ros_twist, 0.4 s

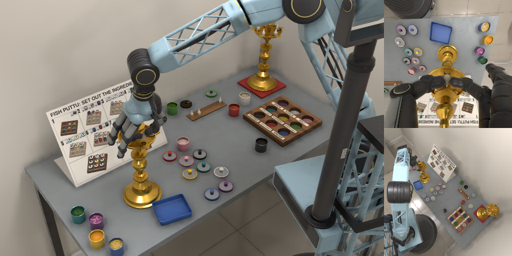R 353 619 318, 14 3 -99, -26 97 -1, 8, tips 0 -18 158, 30 94 176, 0 13 160, -30 95 176. Base. Camera -792 842 1284, 74 -25 -63, -32 -95 0

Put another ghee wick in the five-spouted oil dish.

twist: {linear: {x: 0.001, y: -0.002, z: -0.027}, angular: {x: 0.00, y: 0.00, z: -0.01}}
gripper: {position: 0.000}
thumb: {thumb_x: 0.000, thumb_y: 0.000, thumb_z: 0.000}
index: {index_x: 0.000, index_y: 0.000, index_z: 0.000}
middle: {middle_x: 0.000, middle_y: 0.000, middle_z: 0.000}
ring: {ring_x: 0.000, ring_y: 0.000, ring_z: 0.000}
cmd_vel: {linear: {x: 0.000, y: 0.000}, angular: {z: 0.000}}
